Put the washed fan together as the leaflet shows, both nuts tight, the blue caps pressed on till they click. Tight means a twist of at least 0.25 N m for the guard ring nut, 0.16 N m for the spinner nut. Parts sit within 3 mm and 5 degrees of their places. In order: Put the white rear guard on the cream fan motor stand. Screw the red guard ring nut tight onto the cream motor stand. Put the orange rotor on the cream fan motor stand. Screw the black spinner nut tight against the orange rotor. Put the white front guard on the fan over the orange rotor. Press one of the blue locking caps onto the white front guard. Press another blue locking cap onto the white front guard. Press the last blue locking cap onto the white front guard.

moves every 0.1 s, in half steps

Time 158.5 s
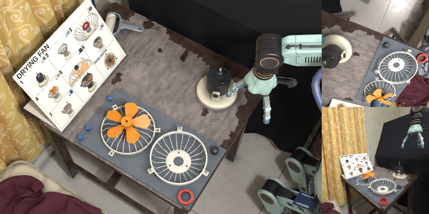C561 R563832440500600500435500424142t500418647i571541647m429541647e649761429

hold
B500501500
B501505500
B502510500
B503515500
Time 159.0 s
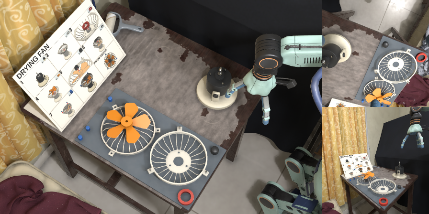C561 R562832439500600500435500424142t500418647i571541647m429541647e647761427

B504519500
B504523501
B505526501
B506530500
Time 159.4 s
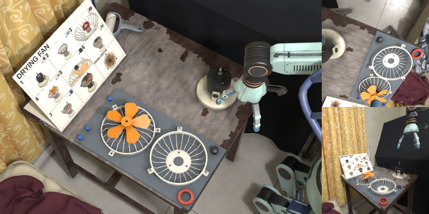C561 R554832432500600500435500424142t500418647i571541647m429541647e640761421

B507533500
B507534501
B507536501
B507536500
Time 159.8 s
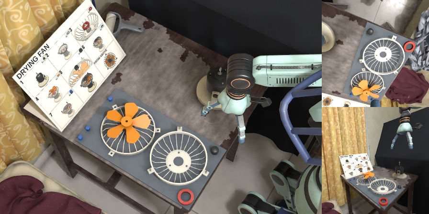C561 R542832423500600500435500424142t500418647i571541647m429541647e627761412

B507536500
B507536501
B507535501
B506533500
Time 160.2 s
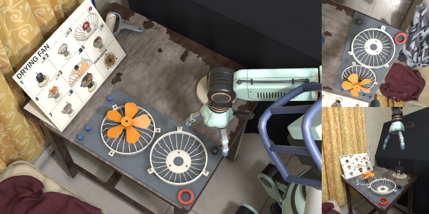C561 R529832413500600500435500424142t500418647i571541647m429541647e615761402

B506531500
B505528500
B505524500
B504520501
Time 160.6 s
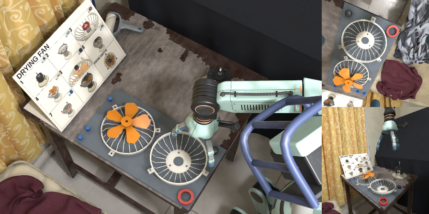C561 R519832405500600500435500424142t500418647i571541647m429541647e605761394

B503516501
B502511500
B501507500
hold
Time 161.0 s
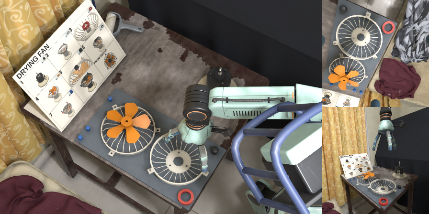C561 R515832401500600500435500424142t500418647i571541647m429541647e600761390

hold
hold
hold
hold
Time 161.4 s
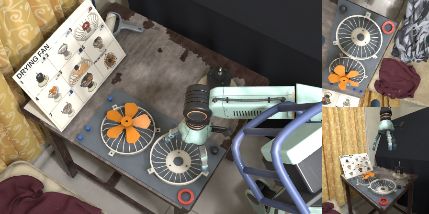C561 R515832401500600500435500424142t500418647i571541647m429541647e600761390

R497520518500494500500t500508500i493496500m507496500
R492540540500488500500t500512500i490494500m510494500
R487558558500482500500t500511500i490495500m510495500
R485570564500476500500t500508499i491495499m509495499
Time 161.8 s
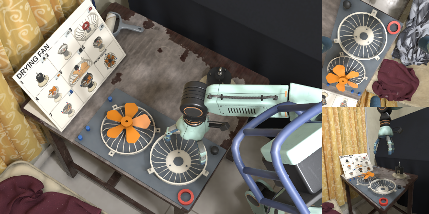C561 R513840409500600499442500419126t500429647i561535647m439535647e596762390

R486574568500470500500t500506500i491495500m509495500
R486572570502466501500t500505500i491494500m509494500
R484572571502464501500t500506500i490494500m510494500
R484572569502464501500t500507500i490494500m510494500
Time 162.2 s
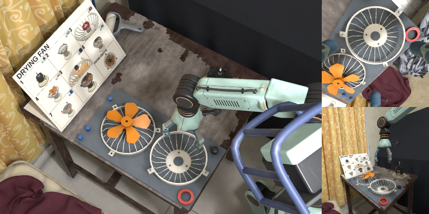C561 R510856424500600499464499407104t500437647i550529647m450529647e585764394

R484570569502466501500t500508500i490494500m510494500
R486572568502466501500t500508500i490494500m510494500
R488576561502470501500t500508500i490494500m510494500
R490580553502476499500t500508500i495497500m505497500
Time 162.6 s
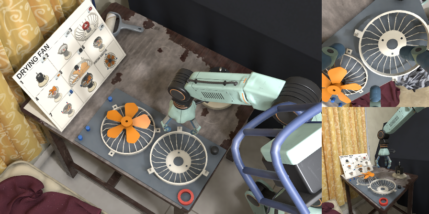C561 R507872439500600499488499401079t500447647i538522647m462522647e574769402

R492580540500484500500t500508500i495498500m505498500
R493580529501492502500t500511500i496498500m504498500
R496566514t500502500i496498499m504498499
R499550502t500511498i483490495m517490495
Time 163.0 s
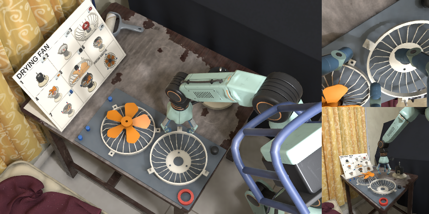C561 R505889445500600499495499400064t500457647i533519647m467519647e565775408

R499526498t500503499i497498499m503498499
Rt500514497i487493496m513493496
Rt500500501i508505502m492505502
Rt500499501
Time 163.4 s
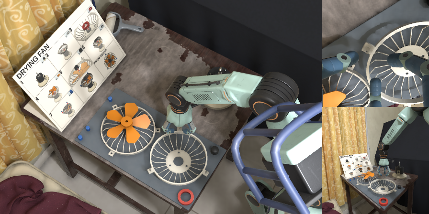C561 R505892445500600500495500400042t500467645i523514644m477514644e564776409

hold
R500504500
R502524501
R505542503
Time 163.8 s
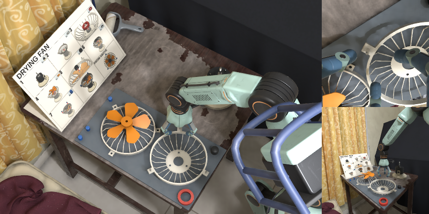C561 R505894445500600500495500400059t500462646i532519646m468519646e563777410

R505544503
R502534501502498499500
R500524500
R498514501500500500500
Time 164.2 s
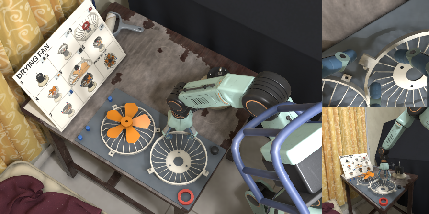C561 R506902445500600500496500400059t500462646i532519646m468519646e560780412

R498508501
R500506500
hold
hold
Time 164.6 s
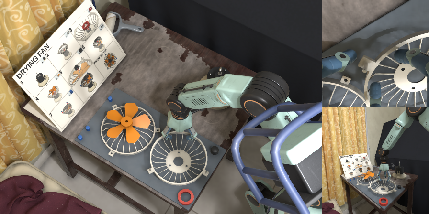C561 R506904445500600500496500400059t500462646i532519646m468519646e559781412

hold
Rt500504500i496498500m504498500
hold
Rt500504500i496498500m504498500
Rt500504500i496498500m503498500
